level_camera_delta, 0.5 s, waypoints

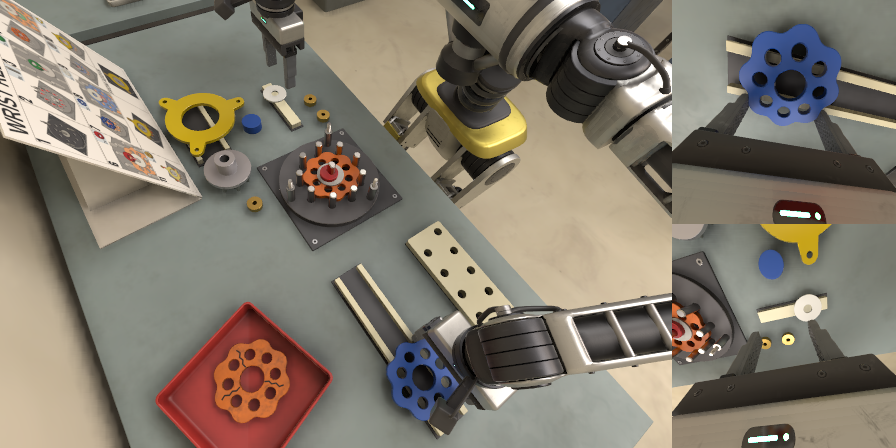R -74 451 572, 0 100 0, -56 0 83, 65. L 209 537 35, 0 100 0, -57 0 82, 91. Base. Camera 566, 7 89 45, 100 -8 0

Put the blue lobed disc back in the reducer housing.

R477552540500500500500 L500500500500500500490 B500500500
